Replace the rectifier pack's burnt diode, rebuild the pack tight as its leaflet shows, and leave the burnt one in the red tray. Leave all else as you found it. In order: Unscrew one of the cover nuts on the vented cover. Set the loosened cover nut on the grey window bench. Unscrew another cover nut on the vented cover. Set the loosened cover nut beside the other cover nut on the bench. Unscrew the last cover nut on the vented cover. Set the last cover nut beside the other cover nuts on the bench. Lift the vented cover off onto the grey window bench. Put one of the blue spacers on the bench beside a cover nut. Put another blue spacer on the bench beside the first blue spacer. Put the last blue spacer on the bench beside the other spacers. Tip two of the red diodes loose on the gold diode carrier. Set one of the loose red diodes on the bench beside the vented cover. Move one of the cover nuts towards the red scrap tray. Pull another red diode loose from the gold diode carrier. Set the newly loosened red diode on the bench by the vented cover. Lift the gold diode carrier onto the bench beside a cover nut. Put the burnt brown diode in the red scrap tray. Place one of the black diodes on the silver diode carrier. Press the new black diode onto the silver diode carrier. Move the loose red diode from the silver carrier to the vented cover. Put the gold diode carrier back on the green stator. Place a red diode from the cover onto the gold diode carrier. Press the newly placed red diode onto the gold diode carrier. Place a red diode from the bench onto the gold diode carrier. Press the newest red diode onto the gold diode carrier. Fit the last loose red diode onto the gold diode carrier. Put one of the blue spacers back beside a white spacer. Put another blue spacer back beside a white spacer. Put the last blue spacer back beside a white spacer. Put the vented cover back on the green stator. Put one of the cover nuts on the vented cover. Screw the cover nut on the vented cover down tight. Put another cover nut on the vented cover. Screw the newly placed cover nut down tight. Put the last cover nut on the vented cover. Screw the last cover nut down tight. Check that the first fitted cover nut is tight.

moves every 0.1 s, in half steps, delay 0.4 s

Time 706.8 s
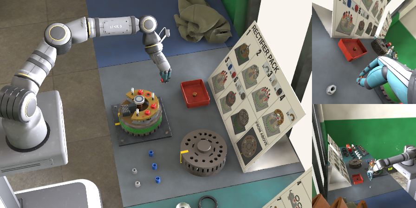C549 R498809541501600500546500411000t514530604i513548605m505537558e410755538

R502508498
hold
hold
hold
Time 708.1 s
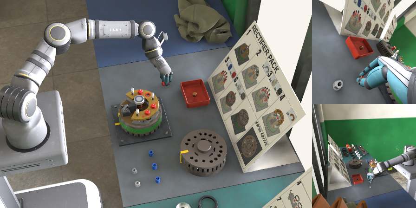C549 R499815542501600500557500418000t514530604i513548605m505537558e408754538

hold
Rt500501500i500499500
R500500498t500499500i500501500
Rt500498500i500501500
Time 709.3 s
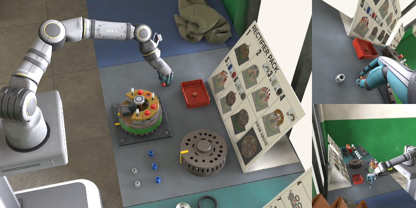C549 R499816543501600501569500428006t514526604i513552605m505537558e405752539

hold
R500498496506500495500m500500501
R498500496511500489500t500499500
R493500495518500482500
R493500493522500476500
R491498491525500473500
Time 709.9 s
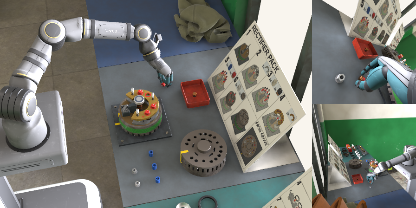C549 R499816543501600501569500428010t513523604i513556605m505537562e405752539

R493498491527500471500
R491500491527500471500
R493500493527500471500
R493502493527500473500
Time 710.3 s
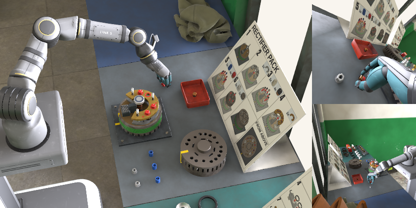C549 R498816542511599510569500428011t513522604i513556605m505536562e399749540

R493502493525500473500
R493502493522500478500
R495500494516500482500
R498500496
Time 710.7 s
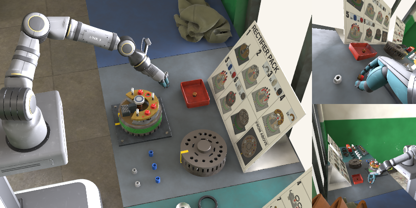C549 R497816542529592527569500428011t513522604i513556605m505536562e392744540

R500500498504500496500
hold
hold
hold
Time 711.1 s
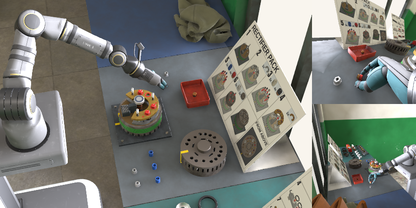C549 R497816541542582540569500428011t513522604i513556605m505536562e389740538

R504500498
R506502497
hold
hold
hold
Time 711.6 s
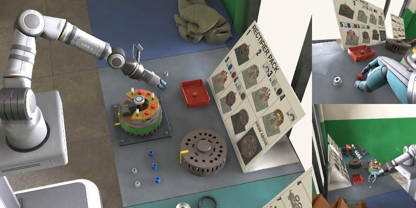C549 R497816541543580541569500428011t513522604i513556605m505536562e389739538

Rt500504500i500496500
hold
Rt500504500i500496500
Rt499504500i500496500
hold
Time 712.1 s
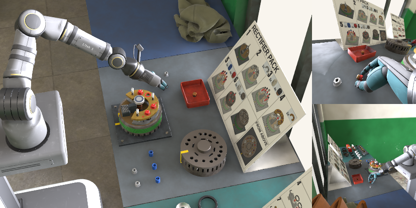C549 R497816541543580541569500428011t513522604i513556605m505536562e390740538

Rt500501500
Rt500505498i501494498m500500498
Rm500500497
Rt500506498i501494498
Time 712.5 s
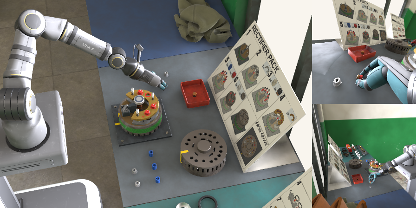C549 R497816541543580541569500428005t513526604i513552606m505536562e390740538

Rt500505499i501496499m500500497
hold
R502496500498500504500m500500498
R502492500493500509500t500504499i500496499
R502486500487500513500
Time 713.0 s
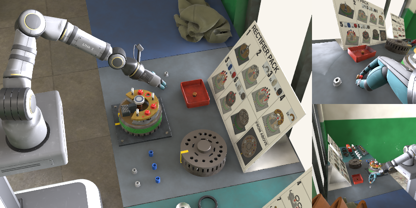C549 R497816541543580541569500428004t513527604i513550605m505537560e390740538

R504484502482498518500
R504486502476494525500
R506488499473488527500
R506490499472482525500
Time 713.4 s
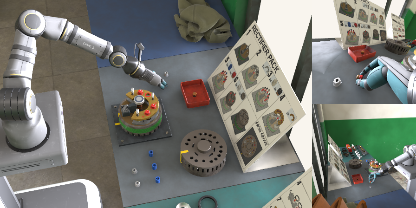C549 R497815541540584538569500428004t513527604i513551605m505537557e390740538

R506490499472478523500
R504490502474476523500
R504492502474474521500
R504494502474474521500
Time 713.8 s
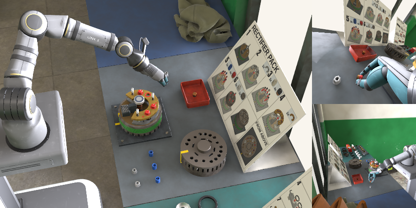C549 R497814541526593527573500431004t513527604i513551605m505537557e391741538

R502496502472474519500
R502496502472474517500
R502498502471472515500
R502498502471472513500
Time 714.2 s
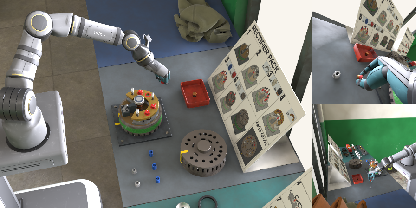C549 R498812541509599513583500444004t513527604i513551605m505537557e396740537

R500498502471472511500
R500500502471472511500e508504501
R500502502471472509500
R500502500471470509500
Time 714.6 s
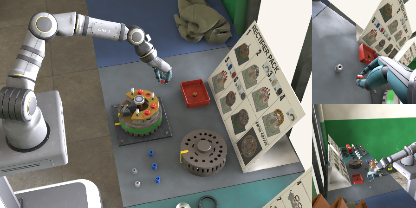C549 R498812542498600495591500459004t513527604i513551605m505537557e400741536

R498502500473470507500
R498500500472470505500
R496502502472468503500
R496502500472468501500
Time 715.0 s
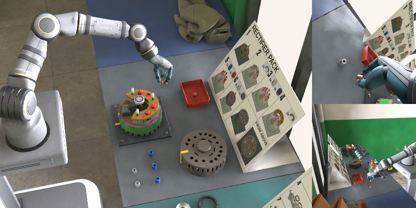C549 R498812542494596472598500478004t513527604i513551605m505537557e402743537

R496504498472468499500
R496502498474468499500
R496502498474468497500
R496504496476466496500
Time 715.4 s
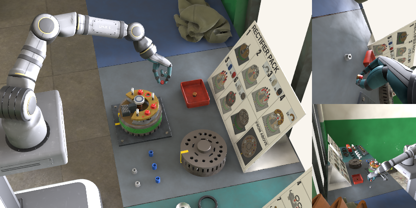C549 R497812542499589455600500499004t513527604i513551605m505537557e400745538

R496506496475466494500
R495506494477466494500
R493504495477466492500
R493504495479464492500
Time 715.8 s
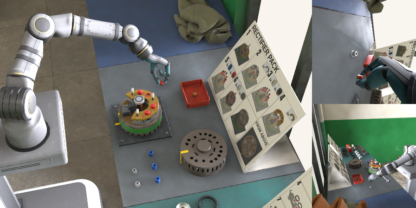C549 R497812542510581443599500517004t513527604i513551605m505537557e396745540

R494506497481468492500
R496506496485474491500
R498504496491482495500
hold
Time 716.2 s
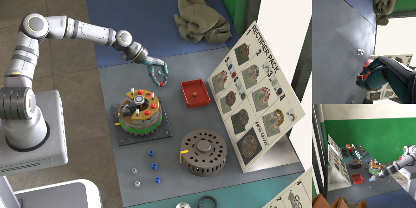C549 R496813541527571435592500538004t513527604i513550605m505537557e390747541

hold
hold
hold
R502502498
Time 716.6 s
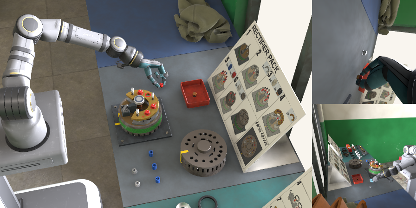C549 R496814541540564435585500552004t513527604i513550605m505537557e385749543

hold
R502504500t501504499
R500504500
R500506498
R500506498
hold
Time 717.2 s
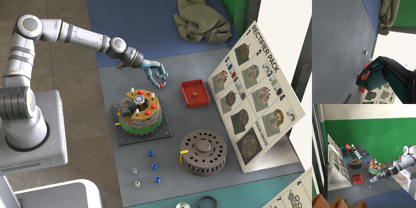C549 R496814540540564435585500553004t513527604i513550605m505537557e385749543

R502504500
hold
hold
Rt500503499i500497499
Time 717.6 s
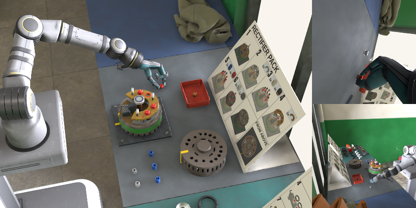C549 R496815541540564435585500553004t514527604i513550605m505537557e385750543

Rt500501500i500499500
Rt500499500i500501500
Rt500499500i500501500
Rt500498500i500502500
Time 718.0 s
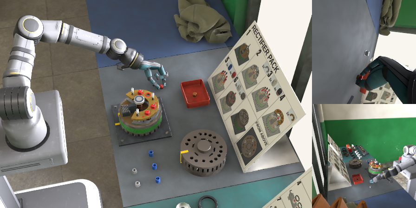C549 R496816541540564435585500553004t514527604i513550605m505537557e385750543

Rt500497500i500503500
Rt500494500i500507500m500500501
Ri500507500m500500502
Rm500499503
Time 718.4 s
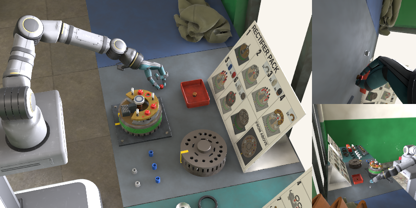C549 R496816541540564435585500553006t513525604i513552606m505537557e385750543

Rm500499503
Rm500500502
Rm500500502
Rm500501501
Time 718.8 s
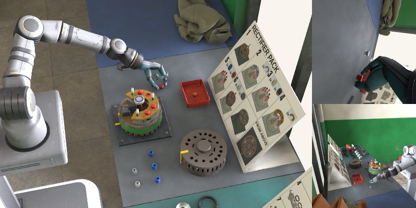C549 R496816541540564435585500553014t513521604i513557606m505537558e385750543

Rm500501501
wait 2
R500498498
R500494498t500499500
R500490500504500502500
R500486500506500503500i500501500
R500484500509500505500
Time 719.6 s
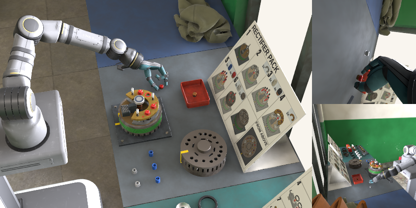C549 R496816541540564435585500553016t513519604i513560606m505537562e385750543

R500482498513500507500t500498500i500502500
R502482496519500512500
R503482494526502517500t500498500i500502500
R503482494532504519500
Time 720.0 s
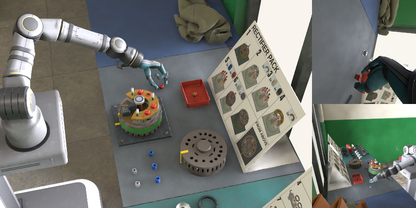C549 R495814541539566436585500553017t513519604i513560606m505537562e385748542

R503484494534504519500t500498500i500502500
R503488492534504521500
R505490491534504521500t500497500i500502500
R505490491534506521500
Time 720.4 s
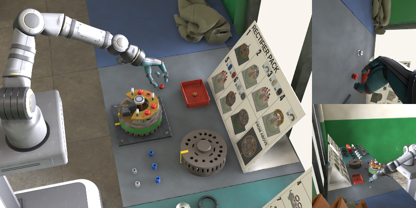C549 R495811541533577445585500552020t513517604i513562606m505537562e389739538

R505490493534506519500t500498500i500502500
R505492493534506519500t500498500
R505492491534506519500t500498500i500502500
R503494492536506518500
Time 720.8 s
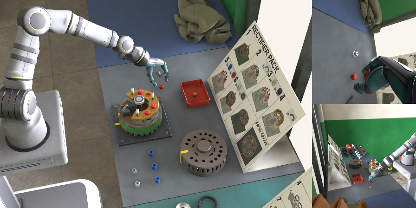C549 R496810540520592465587500549024t513514604i513564606m505537562e400724524

R503496492536504518500t500498500i500502500
R503498494530504515500
R506498495523502510500
R504498498513502505500
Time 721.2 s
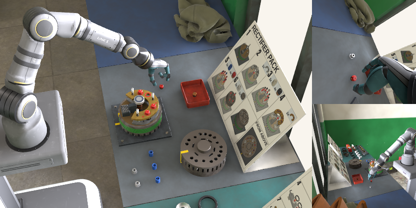C549 R496809539509598483589500546026t513513604i513566606m505537562e406719514

hold
hold
hold
Ri500501500m500500501
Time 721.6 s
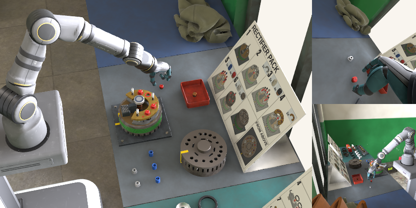C549 R496809539500600500590500544028t513511604i513568606m505537562e410718510

Rt500495501i501507501m499500510
Rt500487501i504514501m499510528
Rt500482499i505517499m499535539
Rt500483498i506514497m501547531
Rm501540516
Rt500495499m501525503
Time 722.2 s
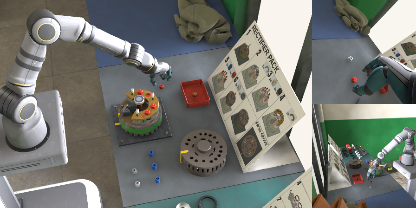C549 R496809539500600501590500543033t513508605i513572606m505536568e410718510

hold
hold
R500500498t500505501i500497500m500496500e496504504
R500502500t500507501i500494500m500492500
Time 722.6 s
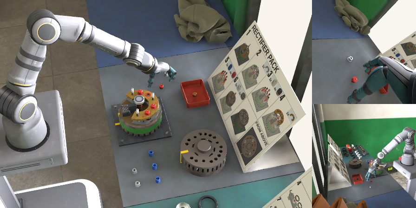C549 R496809539500600501590500543078t513491604i519585606m505578605e410718510

R500506500t500512501i500491500m500488500e499506508
R500508500t500513501m500488500
R498510498t500512500i500493499m500488500e501506510
R498512498t500511500i500491499m500488500
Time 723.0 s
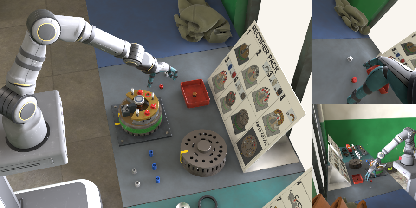C549 R496809539500600501590500543081t513491604i520584606m505588605e410718510

R500512500t500510500i500490500m500488500
R502510500t500511500i500489500m500488500e503506508
R502510498t500510500i500489500m500495500
R500510498t500509500i500494500m500494500e501508510
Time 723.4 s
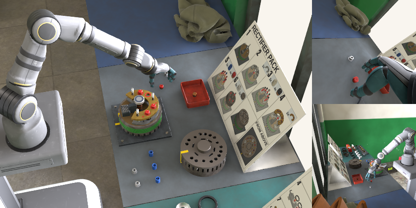C549 R496810539500600501590500543057t513505605i520575606m505573605e410719511

R500510498t500504500i500495500
R500508498t500501500i500498500m500498500e501508510
R502506498t500505499i500495499m500496499
R502506500t500501500i500499500m500499500e499506510
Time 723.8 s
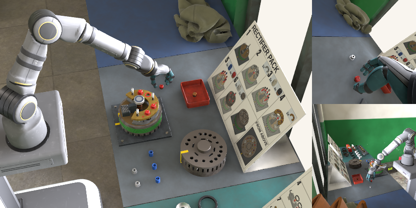C549 R496812539500600501590500543031t513517605i520562606m505560606e410720513

Rt500501500
hold
R500498498
hold
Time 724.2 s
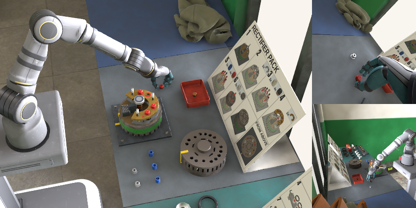C549 R496814539500600501590500543023t513521605i520556605m505557605e410721514

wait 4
Rt500506500i500494500m500495500
hold
Ri500494500m500494500
Rt500503499i500498499m500498499
Rt501506498i500496499m500497499
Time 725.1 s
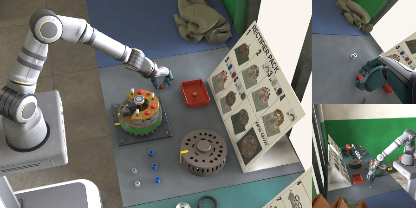C549 R496814539500600501590500543021t513523605i520556606m505556605e410722515

Rt501510497i499495498m500496498
hold
hold
R500496498
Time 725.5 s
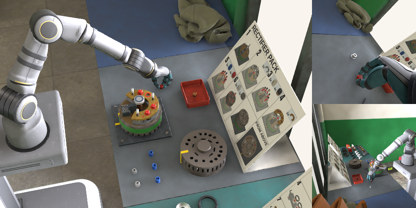C549 R496814539500600501590500543011t513527605i520551606m505551606e410722515

R500490498e493500509
R500482498
R500476498e483500512
R499464494e477498510
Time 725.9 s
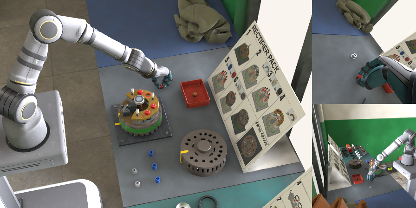C549 R496814539500600501590500543008t513529604i520550605m505550605e410722515

R499454490
R494448484e472486499
R492448481
R492450477
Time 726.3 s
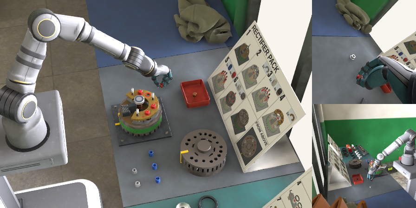C549 R496811539500600501590500543008t513529604i520550605m505550605e407721517

R491452475
R491458475
R491464475
R491470475
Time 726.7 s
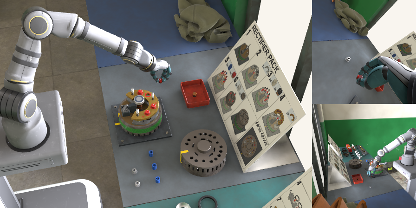C549 R495803537500600501590499543008t513529604i520550605m505550605e403719516

R491476473500498502500
R489478471
R491480471
R489482471500498500500
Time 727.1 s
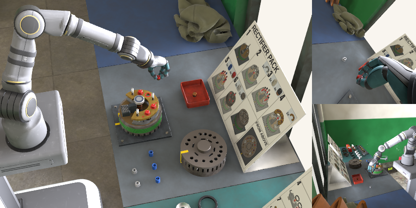C549 R493795533500600501590499543008t513529604i520550605m505550605e399716513

R489482471
R489484469500498500500
R489486469500498500500
R491488467500496500500
